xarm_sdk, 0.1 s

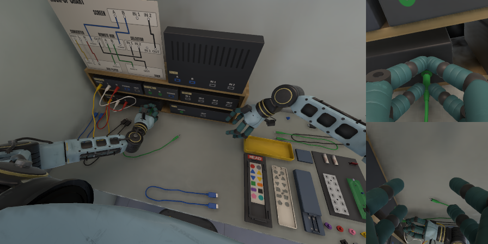R 500 -70 917, -7 50 -87, -99 -13 0, 50, tips 18 -33 131, 19 33 131, -19 33 131, -19 -33 131. L 538 313 856, 97 12 -23, 7 -98 -21, 0, tips 19 5 129, 19 -5 130, -19 -10 130, -19 9 130. Base. Head 17 54. Camera 120 22 1423, 56 17 -81, 29 -96 0
right.set_servo_cartesian([499.7, -70.1, 916.7, -180.0, 30.1, -82.3])
right.set_gripper_position(381)
right.move_thumb(18.3, -33.3, 130.9)
right.move_index(18.6, 33.0, 131.1)
right.move_middle(-18.6, 32.9, 131.2)
right.move_ring(-18.6, -32.6, 131.2)
left.set_servo_cartesian([538.3, 313.0, 856.0, -137.9, -72.2, -36.6])
left.set_gripper_position(0)
left.move_thumb(18.5, 4.5, 128.8)
left.move_index(18.6, -4.8, 129.5)
left.move_middle(-18.6, -9.5, 130.1)
left.move_ring(-18.6, 8.9, 130.0)
base.move(0.0, 0.0, 0.0)
head.move(17.1, 54.5)

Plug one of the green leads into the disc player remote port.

right.set_servo_cartesian([500.9, -69.8, 916.0, -180.1, 30.0, -82.3])
right.set_gripper_position(382)
right.move_thumb(18.2, -32.8, 131.2)
right.move_index(18.6, 33.3, 131.1)
right.move_middle(-18.6, 32.9, 131.3)
right.move_ring(-18.6, -33.0, 131.2)
left.set_servo_cartesian([544.2, 313.6, 855.4, -137.0, -72.3, -37.6])
left.move_thumb(18.5, -16.0, 115.2)
left.move_index(18.6, 28.1, 104.5)
left.move_middle(-18.6, 25.2, 105.3)
left.move_ring(-18.6, -25.9, 105.1)
base.move(0.1, 0.0, 0.0)
